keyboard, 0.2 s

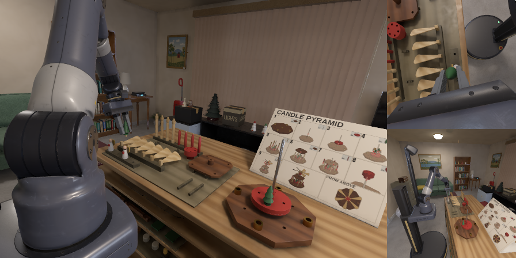R -262 263 760, 31 94 -15, -47 1 -88, 26. Base. Camera 1287, 2 30 95, 100 -7 0

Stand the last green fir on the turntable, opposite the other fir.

> d41 r5 s19 e7 x3
